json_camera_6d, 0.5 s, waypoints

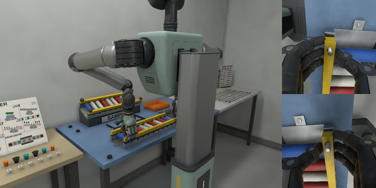R 270 180 1456, -3 96 26, 69 21 -70, 13, tips 0 -17 145, 23 15 146, 0 14 147, -23 14 147. L -77 254 1136, -3 97 26, -69 -21 70, 14, tips 0 16 144, 23 -15 147, 0 -15 146, -23 -15 146. Base. Camera 579, 0 -97 -23
{"right": {"position": [0.270, 0.180, 1.456], "rotation": [0.727, -0.156, 0.669, 0.686, 0.212, -0.696], "gripper": 0.013, "thumb": [0.000, -0.017, 0.145], "index": [0.023, 0.015, 0.146], "middle": [0.000, 0.014, 0.147], "ring": [-0.023, 0.014, 0.147]}, "left": {"position": [-0.077, 0.254, 1.136], "rotation": [-0.727, 0.160, -0.667, -0.686, -0.206, 0.698], "gripper": 0.014, "thumb": [0.000, 0.016, 0.144], "index": [0.023, -0.015, 0.147], "middle": [0.000, -0.015, 0.146], "ring": [-0.023, -0.015, 0.146]}, "base": [0.000, 0.000, 0.000]}

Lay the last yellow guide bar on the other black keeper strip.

{"right": {"position": [0.269, 0.180, 1.456], "rotation": [0.728, -0.156, 0.668, 0.685, 0.212, -0.697], "gripper": 0.000, "thumb": [0.000, -0.005, 0.140], "index": [0.023, 0.008, 0.144], "middle": [0.000, 0.007, 0.144], "ring": [-0.023, 0.006, 0.144]}, "left": {"position": [-0.078, 0.255, 1.135], "rotation": [-0.729, 0.160, -0.666, -0.684, -0.207, 0.699], "gripper": 0.037, "thumb": [0.000, 0.036, 0.150], "index": [0.023, -0.051, 0.149], "middle": [0.000, -0.037, 0.151], "ring": [-0.023, -0.050, 0.150]}, "base": [0.000, 0.000, 0.000]}
